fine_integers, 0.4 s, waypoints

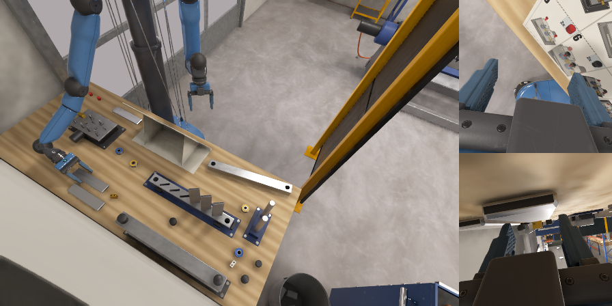R 474 -525 828, 70 49 -52, -57 82 0, 59. L 453 115 1041, 36 -10 -93, -29 -96 -1, 94. Base. Camera 1207 -193 1884, -45 31 -84, 45 89 9
47409,-52481,82826,-6419,20452,3620,5903,45264,11481,104150,30099,-4502,5877,9400,0,0,0

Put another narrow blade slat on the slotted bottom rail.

47426,-52550,81840,-6504,20484,3535,5903,45244,11504,104138,30097,-4534,5751,9400,-18,-4,-1
